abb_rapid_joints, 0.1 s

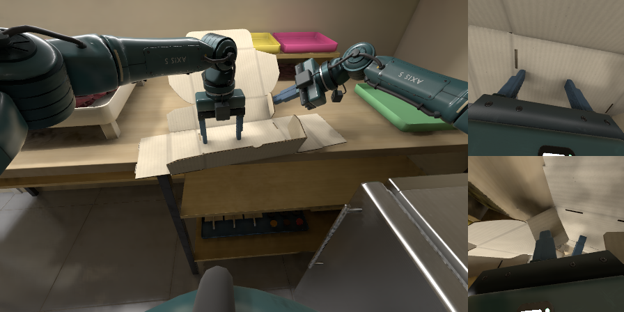R joints 87 44 -83 71 -58 52 -91, 644 -167 73, 39 71 -59, -82 -2 -57, 0. L joints 104 0 -110 54 -67 82 -123, 558 -5 15, 1 0 -100, 11 -99 0, 80. Torso joints 259. Base. Head -4 42. Camera 111 -6 344, 74 -5 -67, -7 -100 0
T_ROB_R: MoveAbsJ [87.1,43.8,-82.9,70.6,-57.9,51.7,-90.6], vmax, fine, tool0;
T_ROB_R: g_MoveTo 0.0;
T_ROB_L: MoveAbsJ [104.1,0.3,-110.2,54.4,-66.9,82.3,-123.4], vmax, fine, tool0;
T_ROB_L: g_MoveTo 79.5;
Set_torso [259.2];
Set_base [0.0,0.0,0.0];
Set_head [-4.0,41.9];

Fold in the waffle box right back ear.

T_ROB_R: MoveAbsJ [86.9,41.9,-83.1,69.7,-58.3,52.4,-91.5], vmax, fine, tool0;
T_ROB_R: g_MoveTo 0.2;
T_ROB_L: MoveAbsJ [103.1,0.4,-110.7,54.6,-67.1,81.7,-123.6], vmax, fine, tool0;
T_ROB_L: g_MoveTo 90.0;
Set_base [0.1,0.0,0.0];
